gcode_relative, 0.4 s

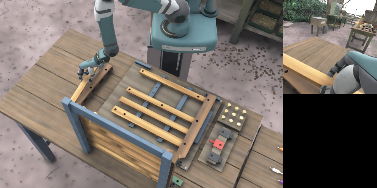R 224 -443 86, 47 -15 -87, -29 -96 1, 13, tips 15 28 124, 15 67 125, 7 45 63. Base. Camera 1103 -91 1397, -53 -4 -85, -6 100 0

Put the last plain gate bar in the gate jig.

G91 G1 X0.9 Y-0.1 Z-0.5 A0.0 B0.0 C0.0 S0.3
M100 (base) -29.9 -1.5 6.3
